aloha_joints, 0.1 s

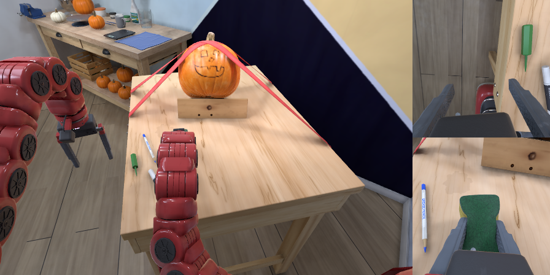R joints 1 14 -31 25 -64 -28 -4, 737 -51 974, 76 -7 -64, -10 -99 -1, 39. L joints 44 36 -25 5 16 -40 22, 671 209 1013, 0 0 -100, 16 -99 0, 80. Torso joints 612. Camera 167 -16 1487, 73 -16 -66, -21 -98 0
[0.768, 0.629, -0.439, 0.080, 0.276, -0.694, 0.378, 1.00, 0.025, 0.237, -0.543, 0.431, -1.121, -0.490, -0.073, 0.49, 0.612]

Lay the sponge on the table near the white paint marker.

[0.775, 0.634, -0.442, 0.076, 0.287, -0.690, 0.379, 1.00, -0.244, 0.223, -0.484, 0.505, -1.342, -0.518, -0.035, 0.47, 0.611]
